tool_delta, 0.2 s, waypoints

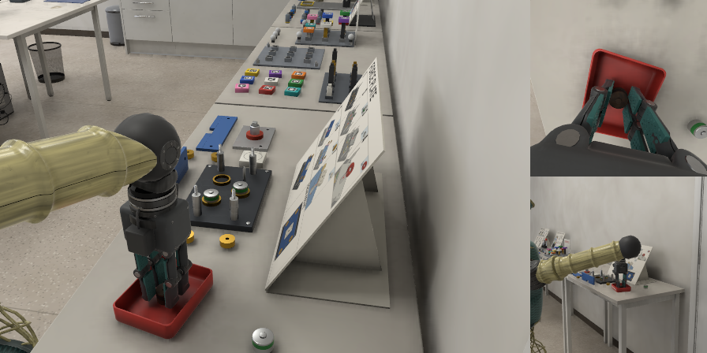R -147 506 551, 1 100 0, 92 -1 -39, 27. Base. Camera 1358, 0 50 87, 100 -1 0

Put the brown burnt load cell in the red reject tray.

R500500500500500500513 B500500500
